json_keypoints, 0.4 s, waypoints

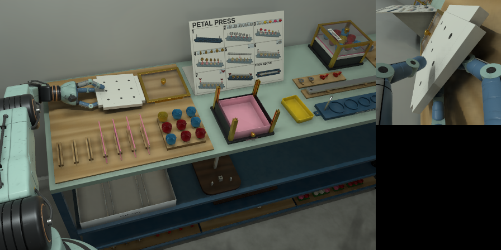R 632 -244 47, -2 -98 -19, 1 19 -98, 41, tips 0 -28 146, 24 14 147, -25 14 147. Base. Camera -406 -185 1030, 60 -26 -75, -32 -95 7
{"arm": {"points": [633.4, -126.0, 70.4, 631.3, -249.6, 76.9, 631.7, -237.9, 17.5], "thumb": [0.0, -28.0, 146.3], "index": [24.4, 14.2, 146.5], "middle": [-24.7, 14.4, 146.7]}, "base": [0.0, 0.0, 0.000]}

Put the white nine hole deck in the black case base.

{"arm": {"points": [634.4, -123.3, 61.1, 632.2, -243.4, 91.2, 632.2, -243.3, 30.8], "index": [24.4, 13.9, 146.5], "middle": [-24.7, 14.2, 146.7]}, "base": [0.0, -0.1, 0.000]}
